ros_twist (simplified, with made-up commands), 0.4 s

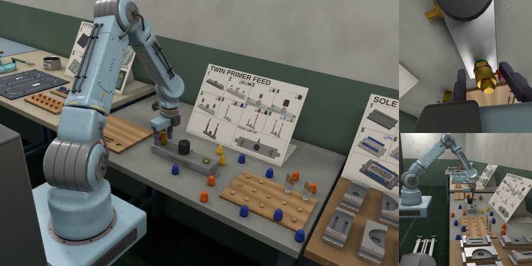R 532 90 58, 0 -1 -100, -99 10 0, 56. Base. Camera -341 -562 662, 76 45 -47, 54 -84 7

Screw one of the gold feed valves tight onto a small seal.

twist: {linear: {x: 0.000, y: 0.022, z: 0.000}, angular: {x: 0.00, y: 0.00, z: 0.73}}
gripper: {position: 0.056}
cmd_vel: {linear: {x: 0.000, y: 0.000}, angular: {z: 0.000}}
